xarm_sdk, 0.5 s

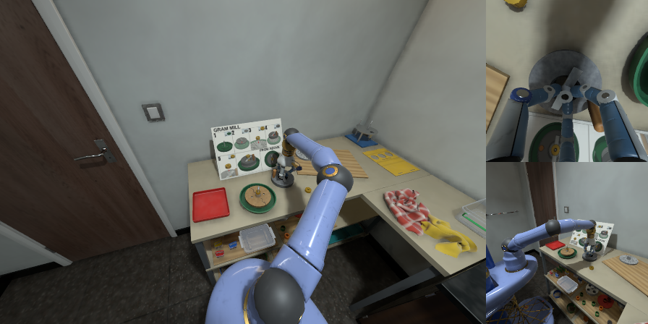R 505 -385 45, 0 0 -100, 44 90 0, 16, tips 0 -18 144, 11 8 144, -13 9 144. Base. Camera 17 112 683, 69 -35 -64, -45 -89 0
arm.set_servo_cartesian([505.5, -385.1, 44.7, 180.0, -0.1, 154.1])
arm.set_gripper_position(96)
arm.move_thumb(0.0, -18.5, 144.3)
arm.move_index(11.1, 7.9, 143.8)
arm.move_middle(-13.3, 8.8, 143.6)
base.move(0.0, 0.0, 0.0)

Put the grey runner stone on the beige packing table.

arm.set_servo_cartesian([504.9, -385.2, 42.8, 180.0, 0.0, 154.2])
arm.set_gripper_position(123)
arm.move_thumb(0.0, -21.3, 144.8)
arm.move_index(13.5, 9.3, 144.0)
arm.move_middle(-15.5, 9.7, 144.1)
base.move(0.1, 0.0, 0.0)
